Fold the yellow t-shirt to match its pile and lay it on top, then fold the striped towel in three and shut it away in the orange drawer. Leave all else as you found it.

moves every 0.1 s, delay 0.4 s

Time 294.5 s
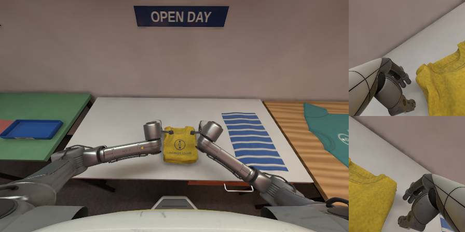C550 R543664349500600499514501599039t514523634i525578636m507578635r488579631e601631262 L476664350501600500513500401037t514476634i525422636m506423635r489422632e397616288 E500550

R511480494500488500500t500499500i500501500m500501500r500501500 L488481493500512500500t500502500i500498500m500498500
R512480494500488500500t500498500i500502500m500502500r500502500 L488481492500512500500r500499500e476477499
R512481493500488500500i500501500m500501500r500501500 L488481491500512500500t500502500i500498500m500498500r500498500
R513482492500488500500t500498500i500502500m500502500r500502500 L487481491499512500500i500499500
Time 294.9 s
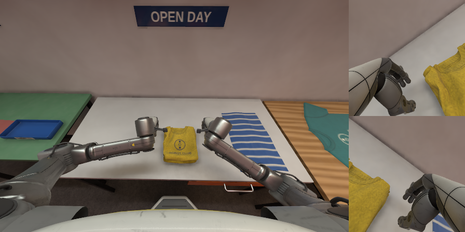C550 R547655347500600500506500600041t514522634i525580636m507580635r488580631e608627262 L471655349500600500505500400041t514478634i525420635m506420635r489420632e389611288 E500550

R512482492500488501500t500499500i500501500m500501500r500501500 L487482490499512500500t500502500i500499500
R512483493500489501500t500498500i500501500m500501500r500502500 L488483490500511500500m500499500
R510486493500491500500r500501500 L489486491500509500500i500499500r500499500
R508489495500493500500i500501500m500501500 L492490493500507500500
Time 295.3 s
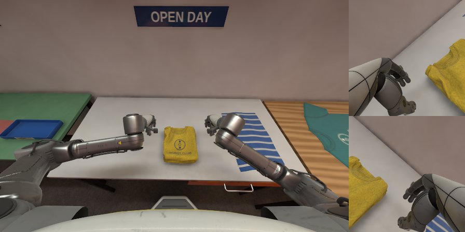C550 R553646345500600501486500599045t514520634i525582636m507582635r488582631e618620261 L466646345500600501485501401045t514480634i525418635m506418635r489418632e379602287 E500550

R505492496499495500500 L494493495499505500500
L497496497
R501498499
L500499499
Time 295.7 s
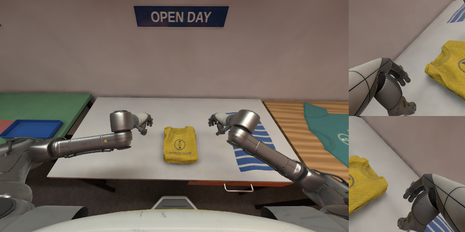C550 R557639342500600501471499596048t513519634i525583636m507583635r488584631e628612259 L461639342499600500469500405048t513482634i525417635m507417635r489416632e370593284 E500550

hold
hold
B499496500
B499489500
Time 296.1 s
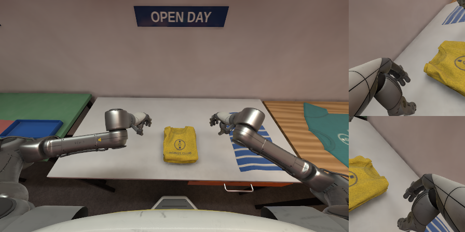C550 R559637341500600500466500594049t513518634i525583636m507584635r488584631e631609259 L459637341499600500465499406049t513482634i525417635m507417635r489416632e368590283 E500550

B498480500
B497472500
B495463500
B494456499
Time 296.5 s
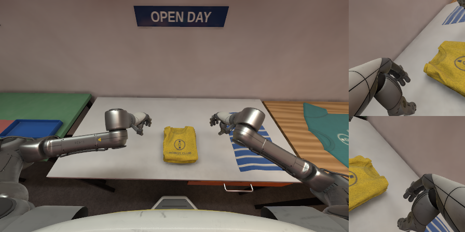C550 R559637341500600500466500594049t513518634i525583636m507584635r488584631e631609259 L460637341500600499465499406049t513482634i525417635m507417635r489416632e368590283 E500550

B494450499
B493444499
B492439500
B492435500
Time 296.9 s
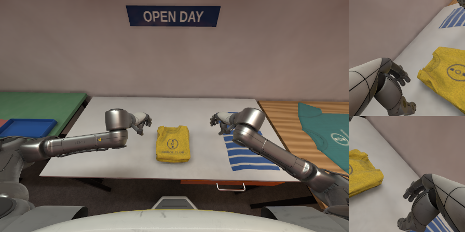C550 R559637341500600500467500594049t513518634i525583636m507584635r488584631e629609259 L460637340500600499465499406049t513482634i525417635m507417635r489416632e367590283 E500550

B492431500
B491429499
B491427499
B491427499
